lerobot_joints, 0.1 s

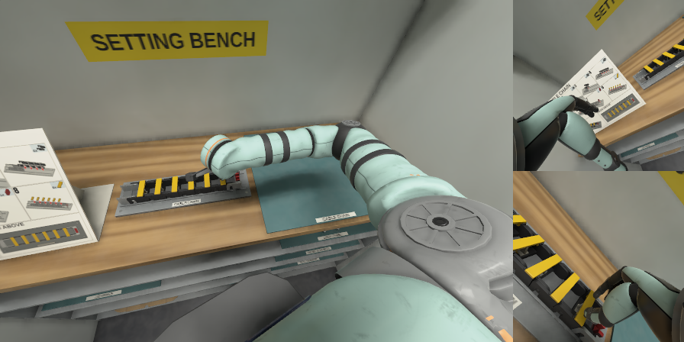R joints 60 47 -64 119 73 -118 134, 467 -137 69, 0 0 -100, 95 -30 0, 10, tips 12 23 104, 13 55 106, 5 37 62. L joints -19 90 50 142 114 -97 78, 323 341 264, -1 0 -100, -100 -1 1, 81, tips 13 10 103, 18 -89 104, 3 -90 105. Torso joints 280. Base. Head -29 47. Camera 106 -37 542, 53 -33 -78, -48 -87 4
{"right_j1.pos": 60.3, "right_j2.pos": 47.3, "right_j3.pos": -63.6, "right_j4.pos": 118.5, "right_j5.pos": 72.7, "right_j6.pos": -118.4, "right_j7.pos": 133.9, "right_grip.pos": 13, "right_thumb_x.pos": 12.4, "right_thumb_y.pos": 23.3, "right_thumb_z.pos": 104.3, "right_index_x.pos": 13.0, "right_index_y.pos": 55.5, "right_index_z.pos": 105.6, "right_middle_x.pos": 5.3, "right_middle_y.pos": 36.8, "right_middle_z.pos": 62.1, "left_j1.pos": -19.0, "left_j2.pos": 90.0, "left_j3.pos": 49.5, "left_j4.pos": 141.8, "left_j5.pos": 113.7, "left_j6.pos": -96.8, "left_j7.pos": 78.2, "left_grip.pos": 100, "left_thumb_x.pos": 12.7, "left_thumb_y.pos": 10.3, "left_thumb_z.pos": 103.3, "left_index_x.pos": 17.8, "left_index_y.pos": -89.0, "left_index_z.pos": 104.3, "left_middle_x.pos": 3.5, "left_middle_y.pos": -89.5, "left_middle_z.pos": 105.2, "t1.pos": 280.0, "forward.pos": 0.0, "left.pos": 0.0, "turn_left.pos": 0.0, "pan.pos": -29.0, "tilt.pos": 47.1}

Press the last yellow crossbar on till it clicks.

{"right_j1.pos": 59.3, "right_j2.pos": 46.9, "right_j3.pos": -64.1, "right_j4.pos": 117.7, "right_j5.pos": 70.6, "right_j6.pos": -117.1, "right_j7.pos": 133.1, "right_grip.pos": 13, "right_thumb_x.pos": 12.4, "right_thumb_y.pos": 23.1, "right_thumb_z.pos": 104.3, "right_index_x.pos": 12.4, "right_index_y.pos": 55.3, "right_index_z.pos": 104.8, "right_middle_x.pos": 4.5, "right_middle_y.pos": 36.9, "right_middle_z.pos": 62.2, "left_j1.pos": -19.0, "left_j2.pos": 90.1, "left_j3.pos": 49.5, "left_j4.pos": 141.8, "left_j5.pos": 113.7, "left_j6.pos": -96.8, "left_j7.pos": 78.2, "left_grip.pos": 100, "left_thumb_x.pos": 12.7, "left_thumb_y.pos": 10.3, "left_thumb_z.pos": 103.3, "left_index_x.pos": 17.8, "left_index_y.pos": -89.0, "left_index_z.pos": 104.3, "left_middle_x.pos": 3.5, "left_middle_y.pos": -89.5, "left_middle_z.pos": 105.2, "t1.pos": 280.0, "forward.pos": 0.0, "left.pos": 0.0, "turn_left.pos": 0.0, "pan.pos": -28.9, "tilt.pos": 47.1}
